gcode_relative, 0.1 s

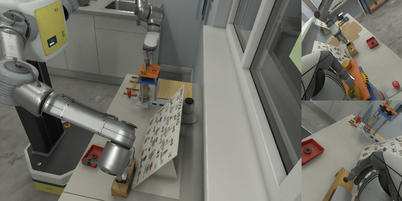R 619 -498 121, 0 0 -100, -2 100 0, 58, tips 13 14 134, 25 88 136, 7 88 135, -11 43 72. L 596 42 289, 1 0 -100, -5 100 0, 10, tips 16 -33 134, 17 -70 135, 7 -48 68, -11 -46 60. Base. Camera 779 -953 816, -12 78 -61, 98 19 5

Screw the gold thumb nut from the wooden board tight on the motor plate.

T1 G91 G1 X0.0 Y0.0 Z0.0 A0.0 B0.0 C0.0 S58.4
T2 G91 G1 X-0.3 Y0.1 Z0.0 A-0.1 B0.1 C-11.4 S0.0
